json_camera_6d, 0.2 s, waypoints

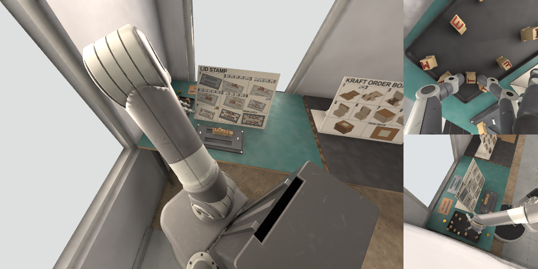R -165 -85 849, 6 55 83, 83 -49 27, 28, tips 0 -27 176, 30 124 157, 0 25 179, -30 123 159. Base. Head -42 54. Camera 678, 0 -59 -81
{"arm": {"position": [-0.165, -0.085, 0.849], "rotation": [-0.557, -0.673, 0.486, 0.828, -0.493, 0.267], "gripper": 0.028, "thumb": [0.000, -0.027, 0.176], "index": [0.030, 0.124, 0.157], "middle": [0.000, 0.025, 0.179], "ring": [-0.030, 0.123, 0.159]}, "base": [0.000, 0.000, 0.000], "head": [-0.741, 0.944]}

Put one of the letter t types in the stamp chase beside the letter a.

{"arm": {"position": [-0.165, -0.085, 0.849], "rotation": [-0.557, -0.674, 0.485, 0.828, -0.493, 0.267], "gripper": 0.017, "thumb": [0.000, -0.022, 0.176], "index": [0.030, 0.124, 0.157], "middle": [0.000, 0.019, 0.178], "ring": [-0.030, 0.125, 0.157]}, "base": [0.000, 0.000, 0.000], "head": [-0.741, 0.944]}
